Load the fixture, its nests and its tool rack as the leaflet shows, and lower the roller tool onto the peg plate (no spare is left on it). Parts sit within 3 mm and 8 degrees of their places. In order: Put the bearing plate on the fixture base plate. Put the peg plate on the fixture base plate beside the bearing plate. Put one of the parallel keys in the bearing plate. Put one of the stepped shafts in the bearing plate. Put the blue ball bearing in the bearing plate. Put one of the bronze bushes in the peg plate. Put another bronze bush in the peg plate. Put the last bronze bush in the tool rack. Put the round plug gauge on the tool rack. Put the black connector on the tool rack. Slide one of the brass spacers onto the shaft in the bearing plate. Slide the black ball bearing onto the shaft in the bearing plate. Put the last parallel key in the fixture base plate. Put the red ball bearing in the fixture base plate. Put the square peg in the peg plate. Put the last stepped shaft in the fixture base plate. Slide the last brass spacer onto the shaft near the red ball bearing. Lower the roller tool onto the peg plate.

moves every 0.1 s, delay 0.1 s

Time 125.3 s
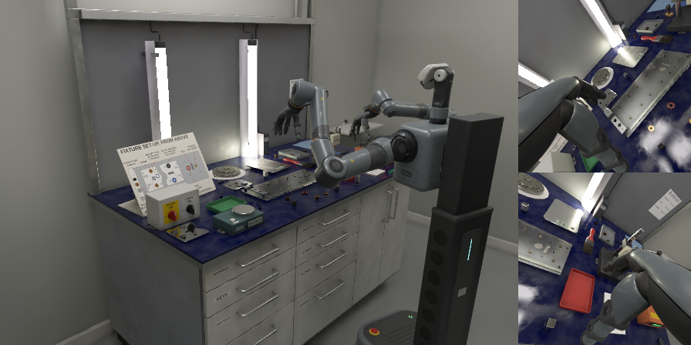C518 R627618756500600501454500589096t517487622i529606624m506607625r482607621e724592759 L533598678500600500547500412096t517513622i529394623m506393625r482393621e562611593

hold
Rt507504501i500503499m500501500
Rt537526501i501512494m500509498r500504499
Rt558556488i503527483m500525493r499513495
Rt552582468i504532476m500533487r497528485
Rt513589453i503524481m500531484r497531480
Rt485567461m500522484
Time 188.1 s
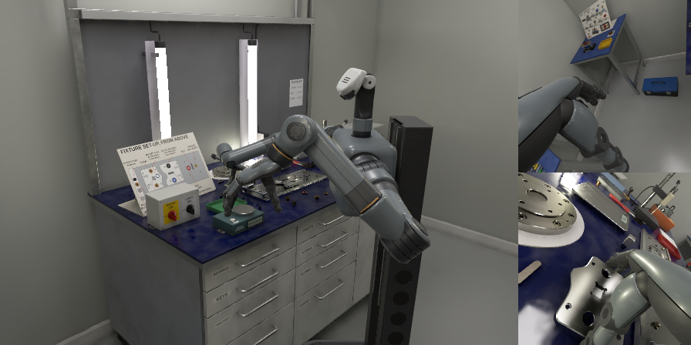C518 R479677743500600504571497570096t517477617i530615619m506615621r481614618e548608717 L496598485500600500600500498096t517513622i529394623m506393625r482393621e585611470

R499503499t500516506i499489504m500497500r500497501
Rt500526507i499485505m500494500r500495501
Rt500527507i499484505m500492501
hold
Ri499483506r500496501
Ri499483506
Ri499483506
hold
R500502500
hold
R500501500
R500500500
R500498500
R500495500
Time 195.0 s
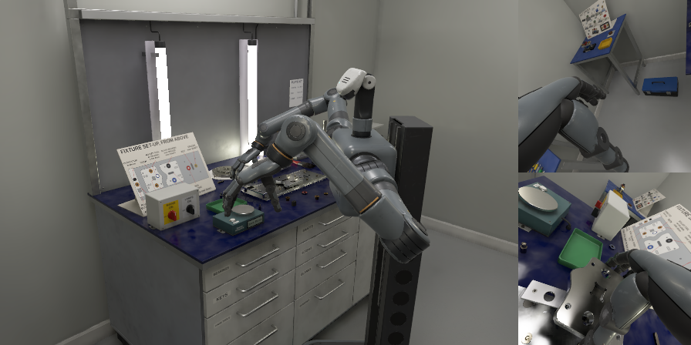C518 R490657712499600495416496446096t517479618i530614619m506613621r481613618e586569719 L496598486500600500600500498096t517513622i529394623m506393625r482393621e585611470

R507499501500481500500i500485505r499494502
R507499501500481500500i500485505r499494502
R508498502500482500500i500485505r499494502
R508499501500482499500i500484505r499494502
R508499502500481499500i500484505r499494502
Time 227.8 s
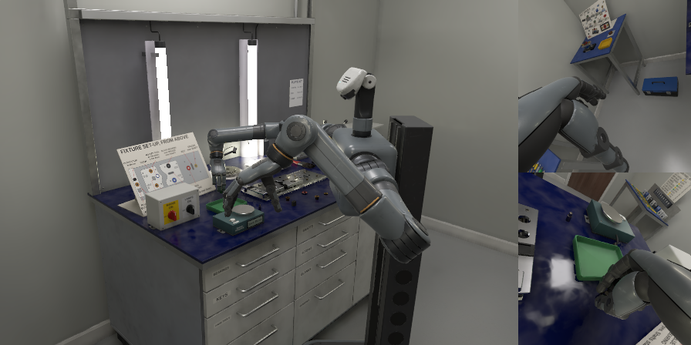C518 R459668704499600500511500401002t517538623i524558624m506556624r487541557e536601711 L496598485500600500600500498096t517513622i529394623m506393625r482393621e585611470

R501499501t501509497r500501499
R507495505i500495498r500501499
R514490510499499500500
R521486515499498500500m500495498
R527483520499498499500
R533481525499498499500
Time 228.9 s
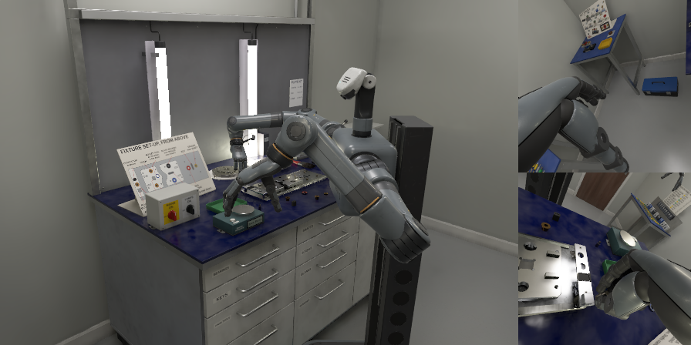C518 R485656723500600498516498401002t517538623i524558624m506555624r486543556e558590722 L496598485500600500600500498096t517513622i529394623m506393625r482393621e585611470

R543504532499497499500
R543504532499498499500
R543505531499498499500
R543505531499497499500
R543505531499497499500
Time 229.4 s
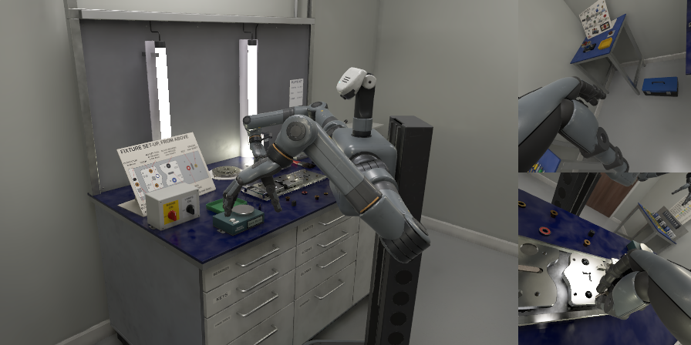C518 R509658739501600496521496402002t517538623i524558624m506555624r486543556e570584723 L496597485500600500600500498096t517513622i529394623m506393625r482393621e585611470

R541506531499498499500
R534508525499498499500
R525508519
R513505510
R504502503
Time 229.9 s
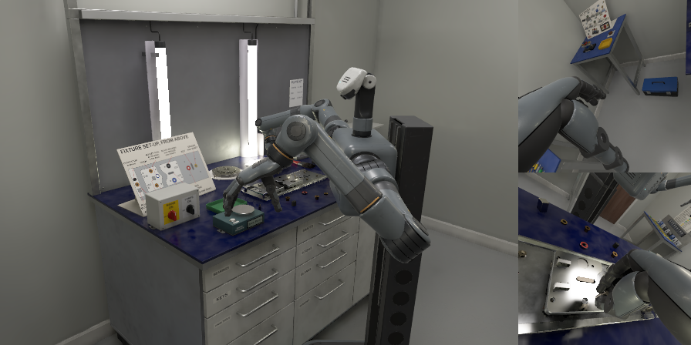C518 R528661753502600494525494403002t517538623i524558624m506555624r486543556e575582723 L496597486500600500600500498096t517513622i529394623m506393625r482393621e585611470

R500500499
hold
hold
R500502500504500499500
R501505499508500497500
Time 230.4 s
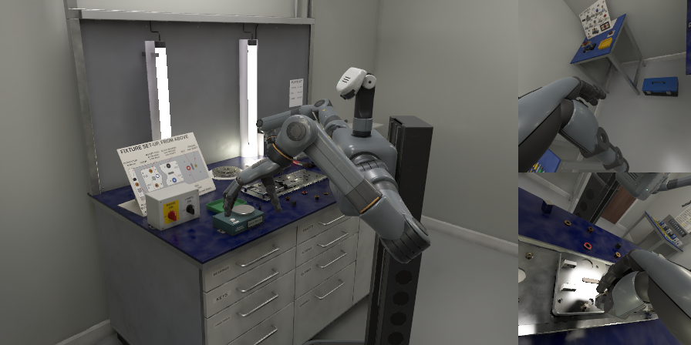C518 R529662754503600495525494403002t517538623i524558624m506555624r486543556e575582723 L496598485500600500600500498096t517513622i529394623m506393625r482393621e585611470

R501506498509500497500
R501506498510500497500
R500507497511500496500
R499507495511500495500
R499505496508500497500
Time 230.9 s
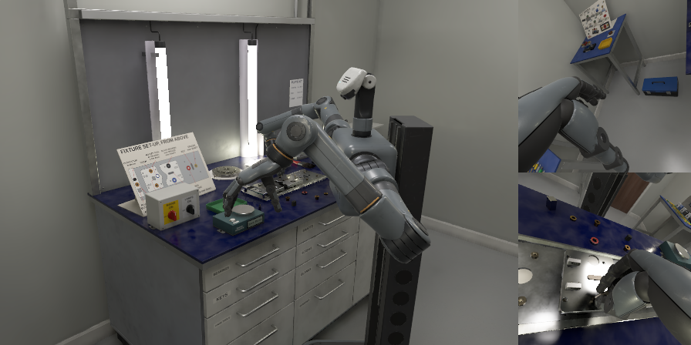C518 R530665754509599511525509404002t517538623i524558624m506555624r486543556e577579723 L496598485500600499600500498096t517513622i529394623m506393625r482393621e585611470

R499504498
R500503499500500500500
R500502499
R500501499498500500500
R500501498497500501500
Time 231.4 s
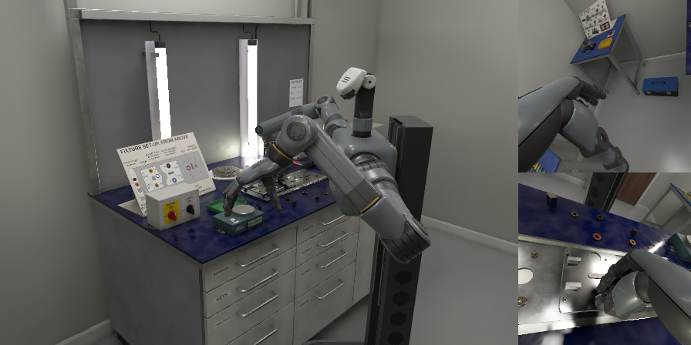C518 R530667753512598518525515404002t517537623i524557624m506555624r486543556e578578723 L496597485500600499600500498096t517513622i529394623m506393625r482393621e585611470

R500501500494500503500
R501501502491500504500
R501501503489500504500
R501502503489500504500
R501502503491500504500
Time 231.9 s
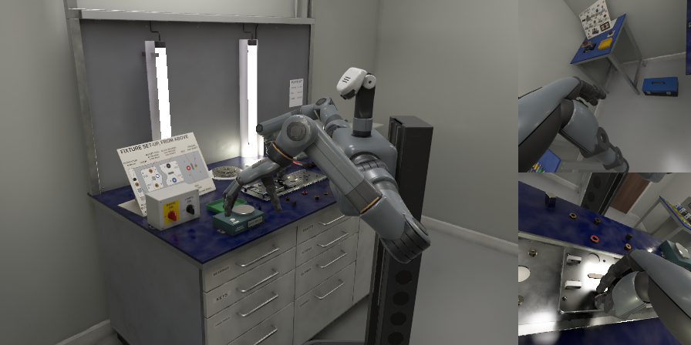C518 R530667753507600506525504403002t517537623i524557624m506554624r486543556e576581723 L496598485500600500600500498096t517513622i529394623m506393625r482393621e585611470

R501501502493500503500
hold
hold
hold
hold
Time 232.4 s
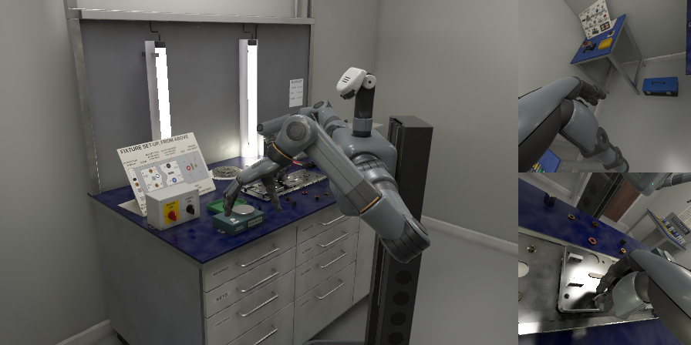C518 R530667754503600496525495403002t517537623i524557624m506554624r486543556e574584724 L496597486500600500600500498096t517513622i529394623m506393625r482393621e585611470

Rt500507498i500496499m500498499
Rt500502500i500499500m500499500
Rt500499500i500501500m500501500
Rt500499500i500501500m500501500
Rt500498500i500502500m500502500
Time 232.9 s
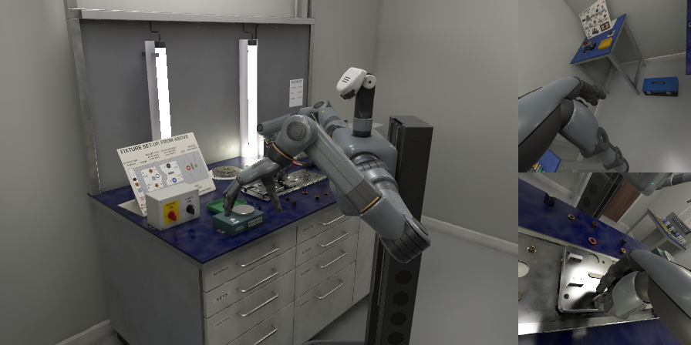C518 R530667754503600496525496403004t517536623i525558624m506555624r486543556e574584724 L496597485500600499600500498096t517513622i529394623m506393625r482393621e585611470

Rt500498500i500503500m500503500
Rt500494500i501506500m500508500r500499502
Rt500493500i501506500m500508500r500499505
Rt500495500i500503500r500498507
Rt500497500r500498506
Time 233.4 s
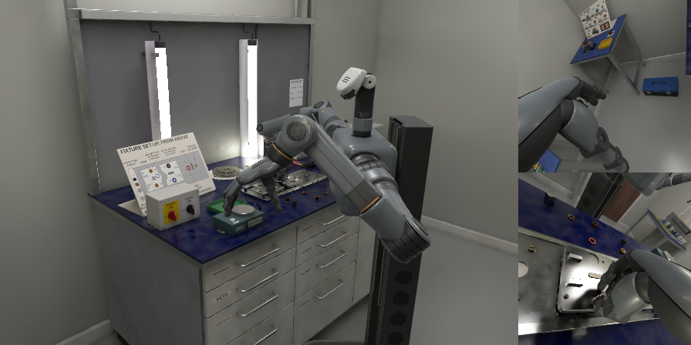C518 R530667753503600496525496403018t517530623i525565624m506564624r487542559e574584724 L496598485500600499600500498096t517513622i529394623m506393625r482393621e585611470

Rr500499505
Rr500500504
R500499500
R500494500i500501500
R501489500
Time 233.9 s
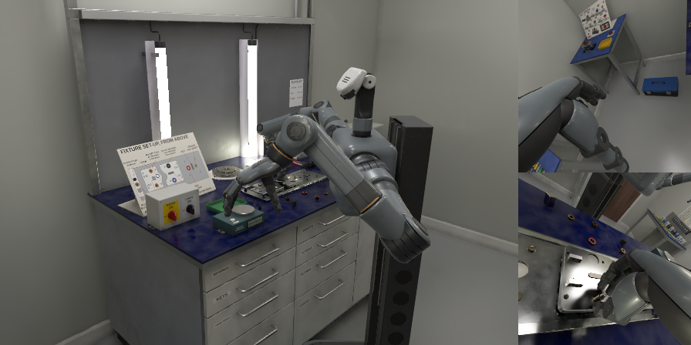C518 R530667754503600496525496403020t517528623i525565624m506565624r487540566e574584724 L496598485500600499600500498096t517513622i529394623m506393625r482393621e585611470

R501484500
R500482500
R500488500499500500500
hold
hold
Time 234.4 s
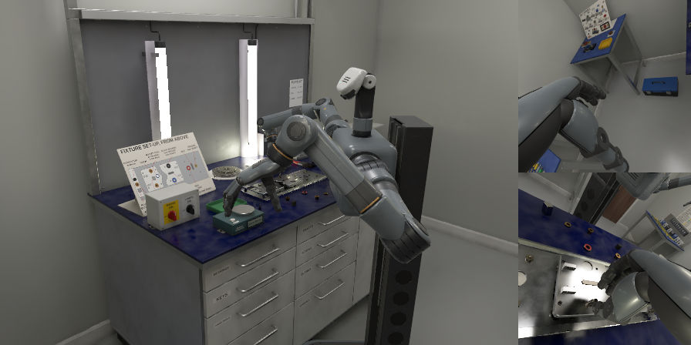C518 R530660753503600496525495403020t517528623i525565624m506565624r487541567e576580723 L496598485500600500600500498096t517513622i529394623m506393625r482393621e585611470

hold
hold
Ri500502501
Rt500491502i501511503m500493496
Rt499476502i502526503m500480477
Rt500468500i503531500m500478460
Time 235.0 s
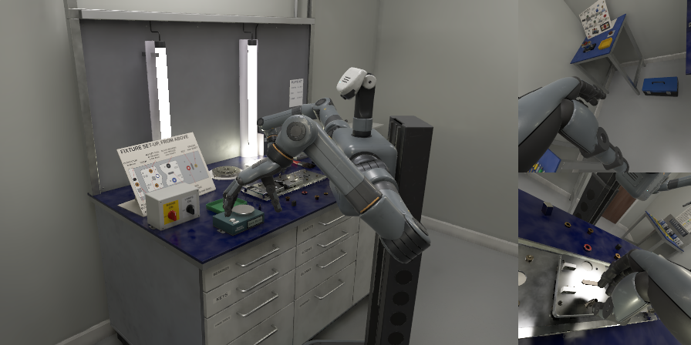C518 R530660753503600495525495403026t517524624i526572626m506561622r487541567e576581723 L496598485500600500600500498096t517513622i529394623m506393625r482393621e585611470

Rt501469497i503528496m500487462
Rt501479496m500499475
Rm500501488
hold
hold
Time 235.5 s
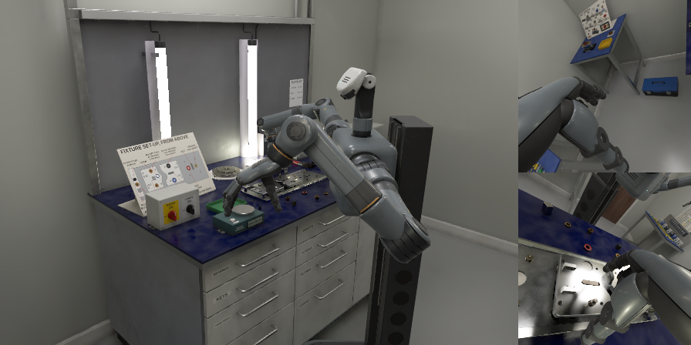C518 R530660753503600495525495403069t517488622i529605624m506544577r487541567e576581723 L496598485500600499600500498096t517513622i529394623m506393625r482393621e585611470

Rm500500499
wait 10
R494498496500503500500t500511502i499491502
R487496490500506500500t500516501i499486501
R481494485500510500500t500517497i499485499
R477494482501513500500t500514491i499489494
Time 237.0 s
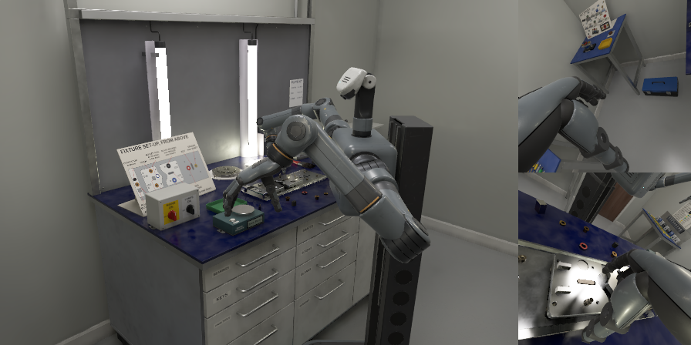C518 R528659752502600495521495402058t517496623i528597625m506544575r487541567e576580723 L496597486500600499600500498096t517513622i529394623m506393625r482393621e585611470

R471493478501515500500t500513485i499489487
R468493475500517500500t500511488i499488486
R467494473500518501500t500509493i499489490
R467494473500519501500t500501500i500499500m500500499
R466493473500519500500t500504498i500497498m500500497r500500498
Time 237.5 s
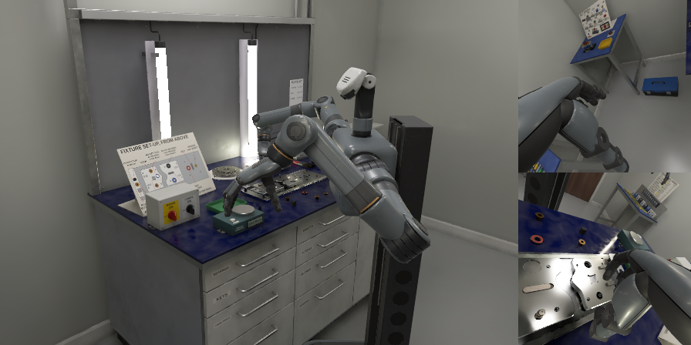C518 R512657740501600496492496400027t517517609i527576610m506544575r487541567e577578722 L496598485500600499600500498096t517513622i529394623m506393625r482393621e585611470

R466493473500518500500t500501499i500498499m500500499r500499500
R466494473500518500500t500504498i500494497r500500499
R466494474500518501500t500505499i499494498m500500497r500500497
R466494474500519501500t500499500i500499500m500500501r500500501
R467494473501519500500t500499501i500502501
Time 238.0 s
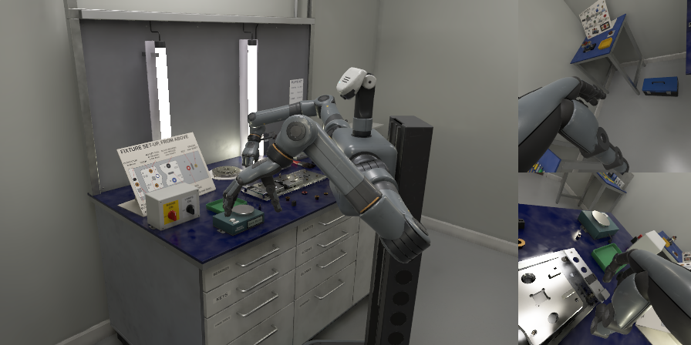C518 R493653726500600497459497409020t517521607i526571608m506544573r487540565e577577722 L496598485500600499600500498096t517513622i529394623m506393625r482393621e585611470

R467494473501518500500m500500503
R466494473500518500500t500499500
R466494474500519500500
R466495474501519501500
R466495474501518501500
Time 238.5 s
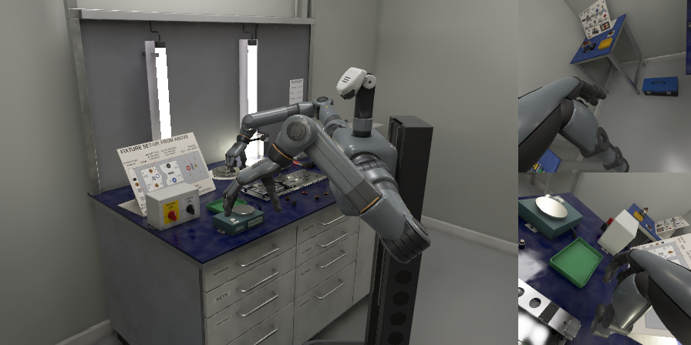C518 R475650712500600498430498429022t517520608i526573609m506544575r487540567e574579723 L496598485500600499600500498096t517513622i529394623m506393625r482393621e585611470

R466494473501518500500
R466494473501519500500
R465495473501519500500
R466495474501519500500
R466495474501518500500
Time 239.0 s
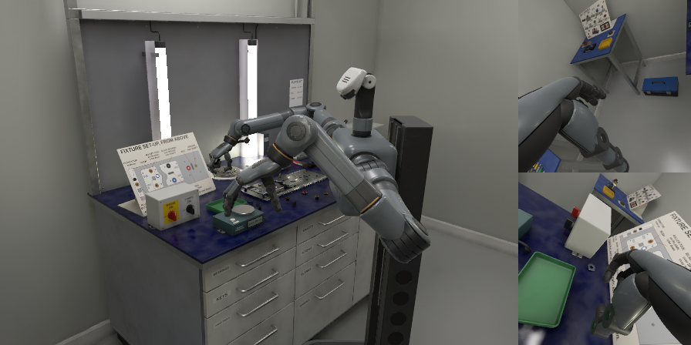C518 R456647698500600499410499456022t517519607i526573609m506544575r487540567e564586723 L496597485500600499600500498096t517513622i529394623m506393625r482393621e585611470

R466495474501518500500e470514492
R465495474501519500500
R465499474501519500500
R467507475501518500500
R472524479501515500500
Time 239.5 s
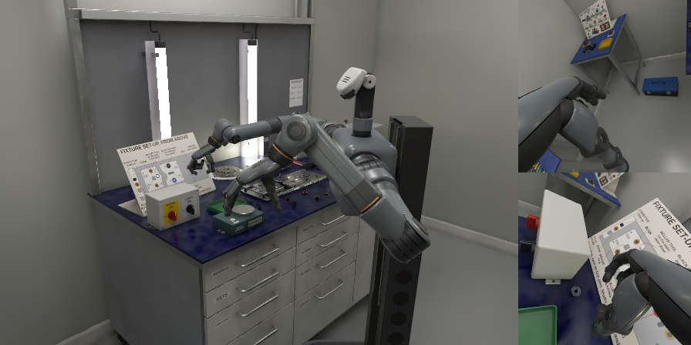C518 R438645683500600499401500489022t517519607i526573609m506544575r487540567e547595717 L496597485500600499600500498096t517513622i529394623m506393625r482393621e585611470

R479540485501512501500
R489551493501507500500
R495551498501503500500
R499543501
R500532500
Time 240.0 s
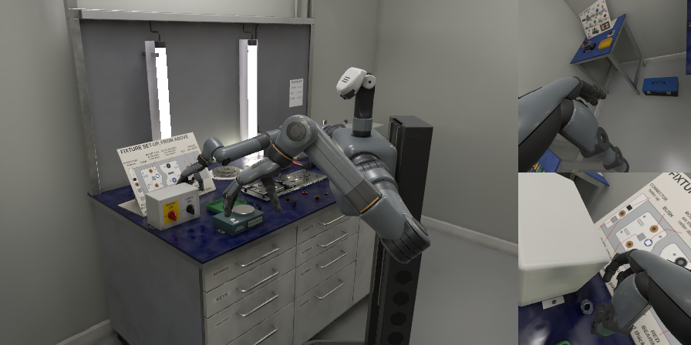C518 R428664676501600500400501507022t517519607i526573609m506544575r487540567e536607710 L496598485500600499600500498096t517513622i529394623m506393625r482393621e585611470

R501518500
hold
R500500500
hold
R500500501
R500502504e500497501
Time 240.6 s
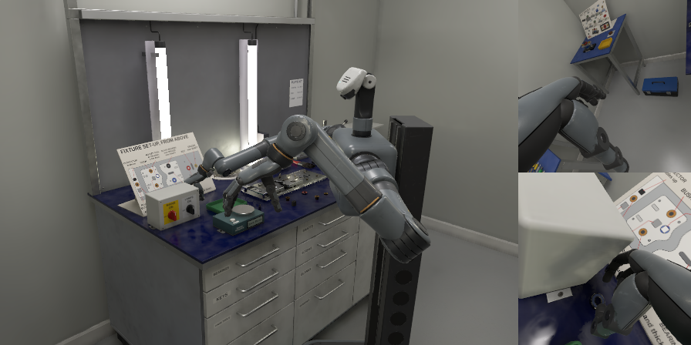C518 R428673676500600500400500507022t517519607i526573609m506544575r487540567e536611709 L496598485500600500600500498096t517513622i529394623m506393625r482393621e585611470

R500504507500501501500
R500508506
R501513503
R500513501
R500510500
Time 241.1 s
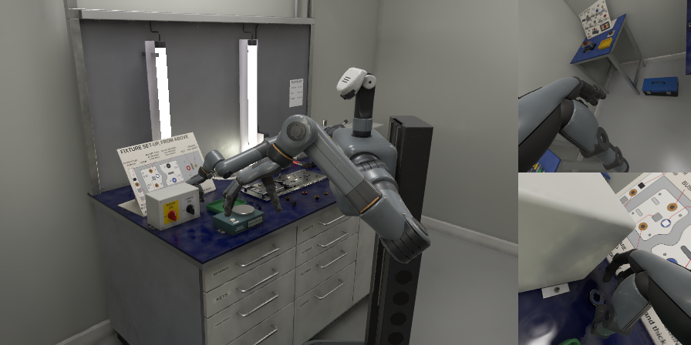C518 R428676679499600500400499508022t517519607i526573609m506544575r487540567e536612709 L496597485500600499600500498096t517513622i529394623m506393625r482393621e585611470

R500507500
R500504500
hold
hold
Rt500503500i500497500
Rt500505500i500495500
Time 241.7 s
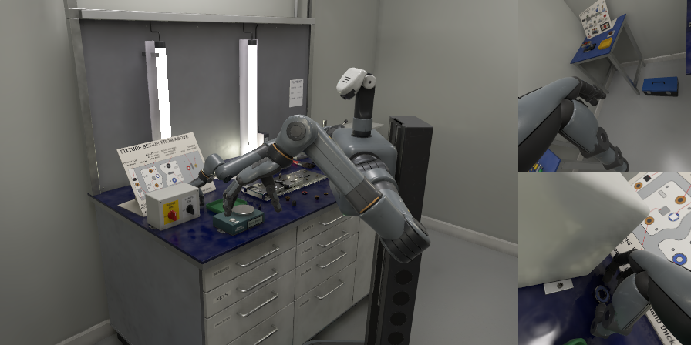C518 R428680679499600500400499507022t517519607i526573609m506544575r487540567e536614708 L496598485500600499600500498096t517513622i529394623m506393625r482393621e585611470

Ri500495500
Ri500495500
Rt500502500i500495500
Ri500495500
Rt500502500i500495500
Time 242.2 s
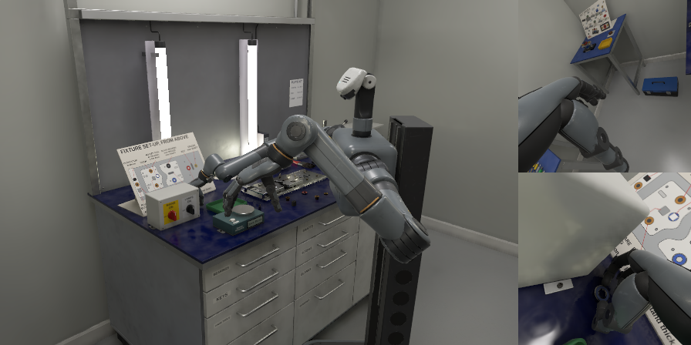C518 R428680679499600500400499508013t518525608i526565609m506544575r487540567e536614708 L496598485500600499600500498096t517513622i529394623m506393625r482393621e585611470

Rt500500499i500498499
Rt500502499i500497498m500500498r500500498
R500499500m500500497r500500497
R500496500t500504499i499496498
R500492500m500500497r500501498
R500489500t501504498i500495498r500501498
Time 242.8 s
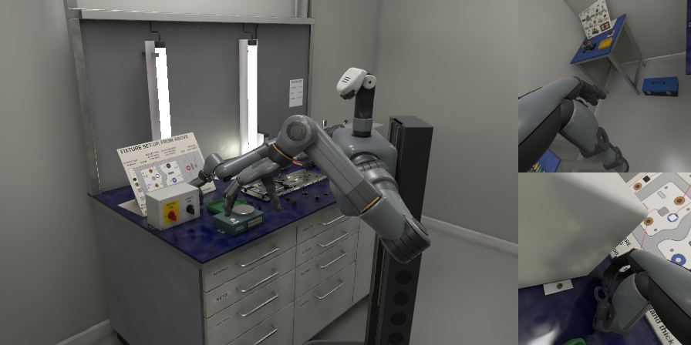C518 R428679679499600500400499508011t517526608i525564609m506544572r487540564e536613709 L496598485500600499600500498096t517513622i529394623m506393625r482393621e585611470

R500488500t501505498i500494498m500500497r500501498
R500488500i499493497r500500498
R500492500
R500496500t501506497i499492496m500500498r500500498
hold
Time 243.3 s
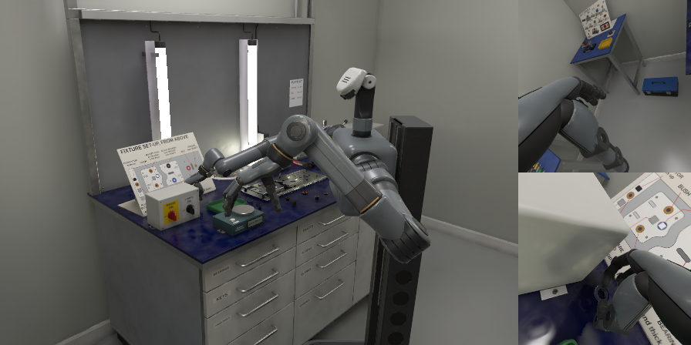C518 R428674679499600500400499508011t517526608i525564609m506544569r487541562e536611709 L496598485500600500600500498096t517513622i529394623m506393625r482393621e585611470

Rt501507497i499490496m500500498r500501498
R500498500
R500490500t501509496i499489495m500501498r500501498
R500481500
R501471500
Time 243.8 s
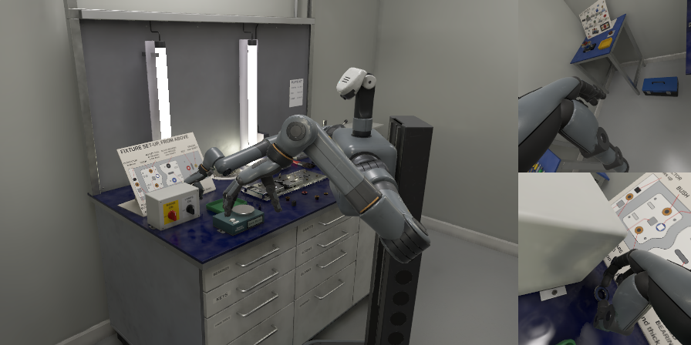C518 R428672679499600500400499508011t517527608i525564610m506544566r487542559e536610710 L496598485500600499600500498096t517513622i529394623m506393625r482393621e585611470

R502463500500499499500t503510496i499488494m500500498r500501498e501480504
R507455499500498499500
R514453498500495500500
R529465498500490500500
R542479498500486500500
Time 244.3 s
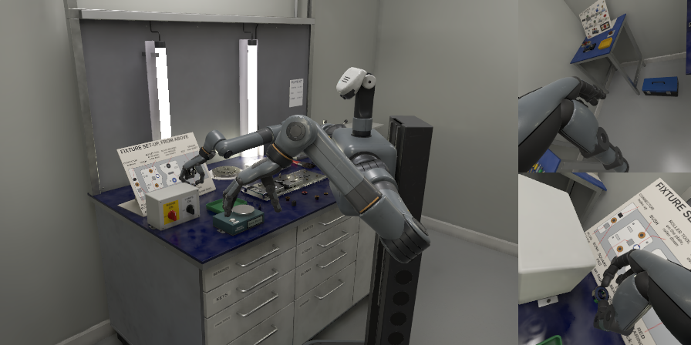C518 R431652678499600500400499504011t517526608i525564610m506545564r486543557e539600713 L496598485500600500600500498096t517513622i529394623m506393625r482393621e585611470

R551494499500484500500
R554503501500482500500
R554508503500481499500
R553509504500481499500
R552509507499481499500
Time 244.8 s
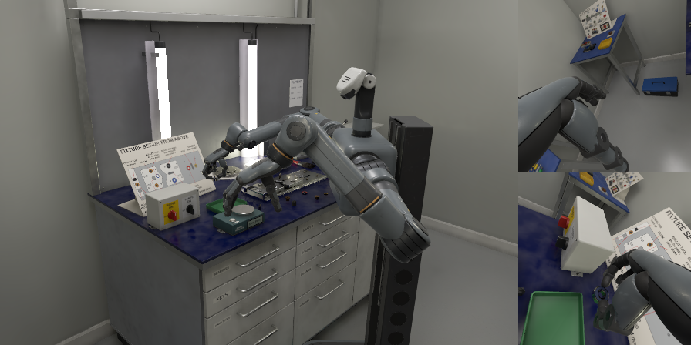C518 R457648678498600501403499475011t517526608i525564610m506545564r486543557e562588722 L496597486500600500600500498096t517513622i529394623m506393625r482393621e585611470

R551508510499481499500
R550508512500481500500
R549509515500481500500
R547509518500481499500e529479490
R545508520500481499500e527487492
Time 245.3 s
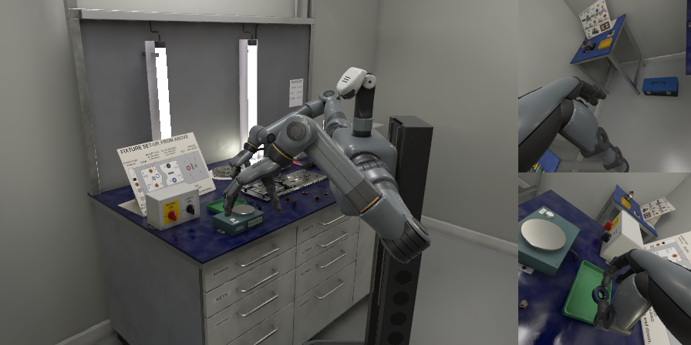C518 R484652683498600500418499443011t517526608i525563610m506545564r486543557e583570720 L496597485500600500600500498096t517513622i529394623m506393625r482393621e585611470

R543508522499481499500
R542508525499481499500
R541508528499480500500
R540508530500480500500
R539508533500481499500
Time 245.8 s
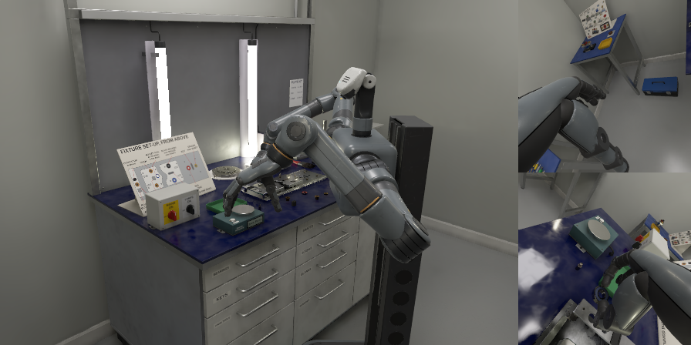C518 R507656695498600499442498419011t517526608i525563610m506545564r486543557e596565716 L496598485500600500600500498096t517513622i529394623m506393625r482393621e585611470

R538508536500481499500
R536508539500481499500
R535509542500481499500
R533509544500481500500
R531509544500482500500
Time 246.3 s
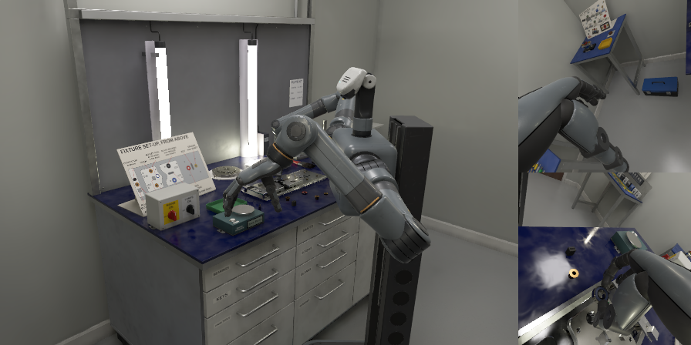C518 R527660714498600499473498404011t517526608i525564610m506545564r486543557e600565715 L496598485500600500600500498096t517513622i529394623m506393625r482393621e585611470

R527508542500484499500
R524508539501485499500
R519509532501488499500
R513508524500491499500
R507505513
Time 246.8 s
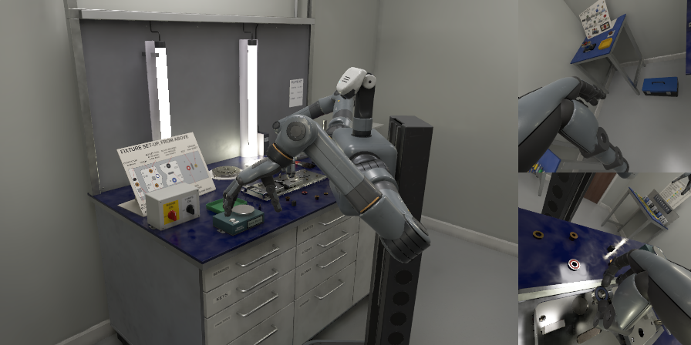C518 R541664734498600498501498400011t517526608i525564610m506545564r486543557e595568717 L496597485500600500600500498096t517513622i529394623m506393625r482393621e585611470

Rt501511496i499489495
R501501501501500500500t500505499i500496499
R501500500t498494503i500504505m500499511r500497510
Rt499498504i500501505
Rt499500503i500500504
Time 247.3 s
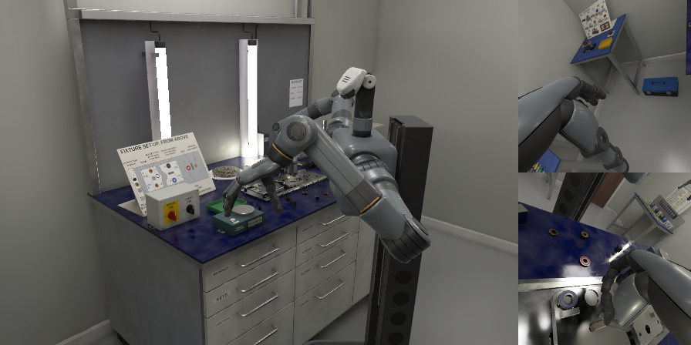C518 R543665738499600498506498400000t518537605i524552605m506544566r487542558e593569718 L496598485500600500600500498096t517513622i529394623m506393625r482393621e585611470

Rt500504501i500497501
R500499500500501500500t500497500i501507500
R501497500500504500500t500490500i501514500
R501496501500507500500t500485500i502518500
R502497502500509500500t500487501i501515500
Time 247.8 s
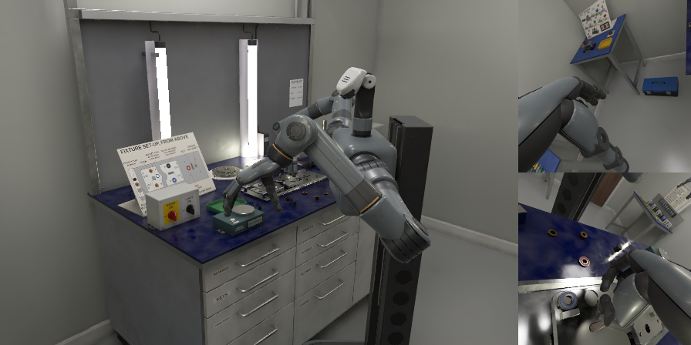C518 R543665738499600498503498400001t517533608i525558609m506544575r487540566e594569718 L496598485500600499600500498096t517513622i529394623m506393625r482393621e585611470

R503499503500512500500t500491501
R505499505501514499500t500496500
R507499506501516499500
R510499508500517500500
R512500510500516500500
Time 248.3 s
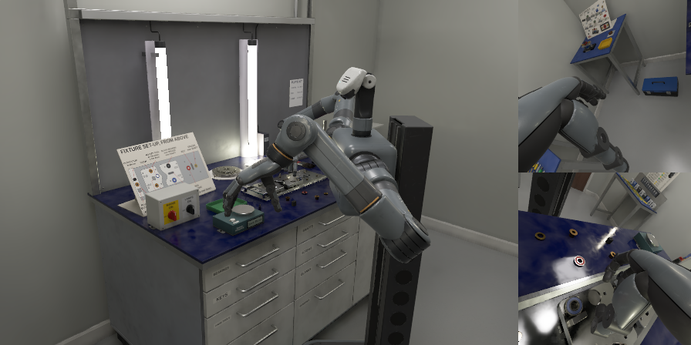C518 R546664740500600499480499402022t517520608i526573609m506544575r487540566e598567716 L496598485500600499600500498096t517513622i529394623m506393625r482393621e585611470

R512501511500514500500
R510501509501511499500
R508502507501508499500
R505502505500506500500
R503501503e504503500
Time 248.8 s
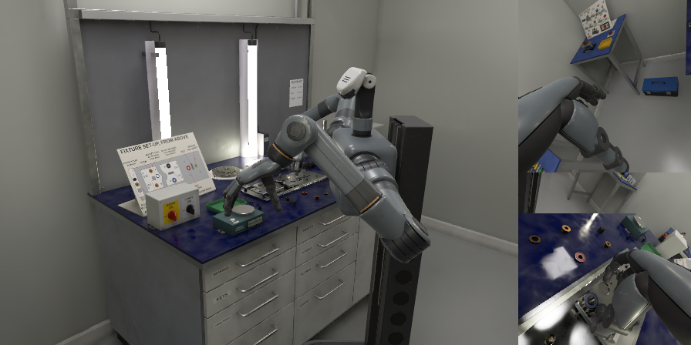C518 R551664745500600500458500409022t517520608i526573609m506544575r487540566e601565714 L496597485500600499600500498096t517513622i529394623m506393625r482393621e585611470

hold
hold
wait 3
R500500499
hold
hold
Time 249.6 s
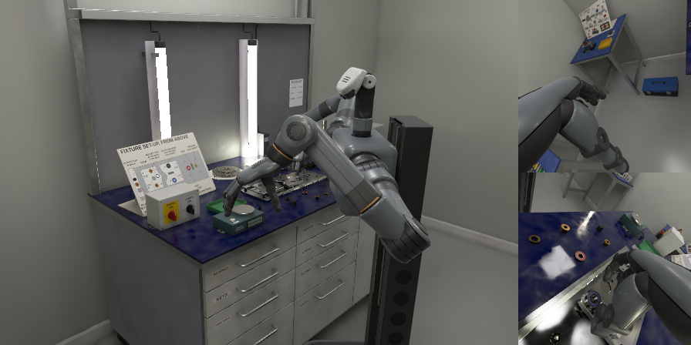C518 R552665745500600500455500411022t517520608i526573609m506544575r487540566e602566714 L496597485500600499600500498096t517513622i529394623m506393625r482393621e585611470

R500508500
R500515500e498509505
R499516501e500510505
R499512501e500507503
R500507500e500504502
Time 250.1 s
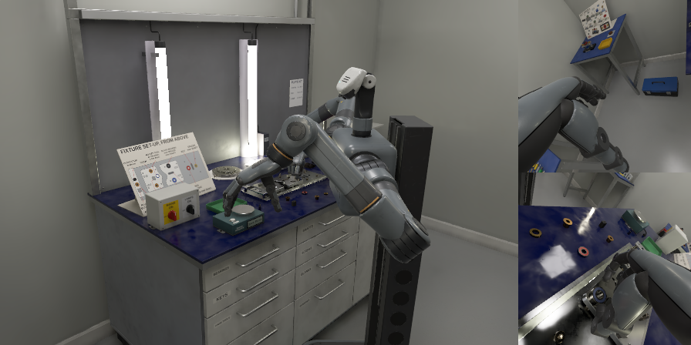C518 R552670745500600500455500411022t517520608i526573609m506544575r487540566e602568715 L496597485500600499600500498096t517513622i529394623m506393625r482393621e585611470

R500503499e502504501
R500501500
hold
R500500500
hold
Rt500503500i500497500
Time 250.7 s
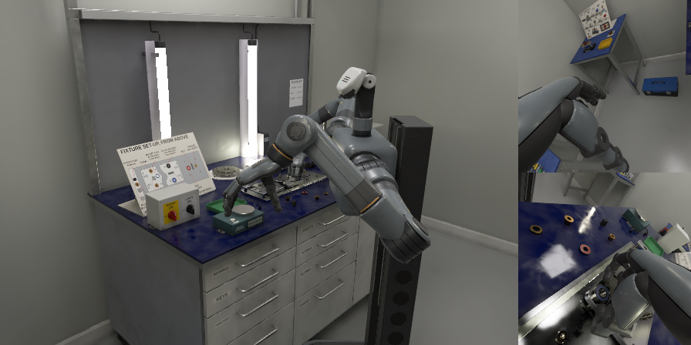C518 R552672745500600500455500411022t517520608i526573609m506544575r487540566e602570716 L496598485500600499600500498096t517513622i529394623m506393625r482393621e585611470

Rt500505500i500495500
hold
Rt500499500i500495500
Ri500495500
Ri500495500
Ri500495500
